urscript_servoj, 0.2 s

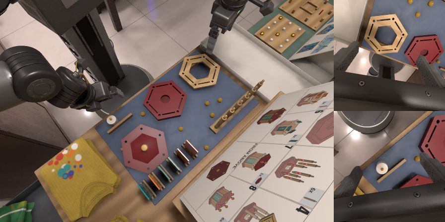R joints 102 54 -105 134 -66 10 26, 376 -249 149, -9 29 -95, 59 78 18, 110. L joints 112 10 -106 77 -84 24 155, 583 116 259, 0 0 -100, 0 -100 0, 110. Torso joints 728. Base. Camera 706 -321 703, -23 28 -93, 80 60 -1
servoj([1.7832, 0.9346, -1.8409, 2.3313, -1.1434, 0.1687, 0.4625]) # right
rq_move(0) # right
servoj([1.9592, 0.1737, -1.8456, 1.3427, -1.4621, 0.4179, 2.7096]) # left
rq_move(0) # left
set_torso([0.728])
set_base([0.000, 0.000, 0.0000])

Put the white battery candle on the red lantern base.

servoj([1.8790, 0.8586, -1.9373, 2.3467, -1.1588, 0.1446, 0.3605]) # right
servoj([1.9550, 0.1745, -1.8458, 1.3455, -1.4593, 0.4137, 2.7125]) # left
set_torso([0.731])
